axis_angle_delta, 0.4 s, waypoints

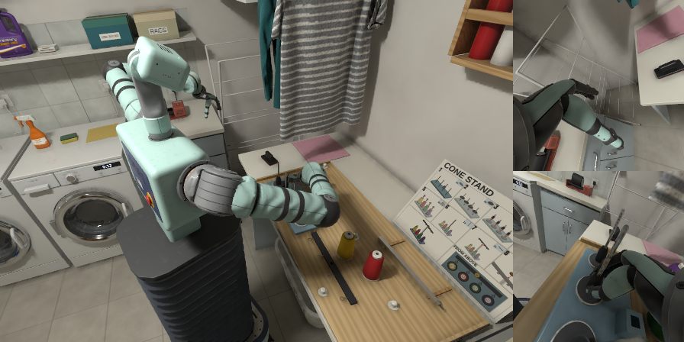R 436 -27 60, -37 20 -91, 48 88 0, 15, tips 13 25 105, 21 52 105, 5 54 105. L 382 443 290, 0 0 -100, -94 -34 0, 81, tips 13 10 103, 18 -89 104, 3 -90 105. Base. Camera -172 -702 861, 45 66 -60, 80 -60 -6

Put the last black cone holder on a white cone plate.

right position: 0.0 0.0 0.0; rotation: -0.57 -0.31 -0.76 0.2; gripper: 1.6; thumb: 0.0 -0.1 0.0; index: 0.0 0.1 0.0; middle: 0.0 0.1 0.0
left position: 0.0 0.0 0.0; rotation: 0.47 -0.87 -0.17 0.3; thumb: 0.0 0.0 0.0
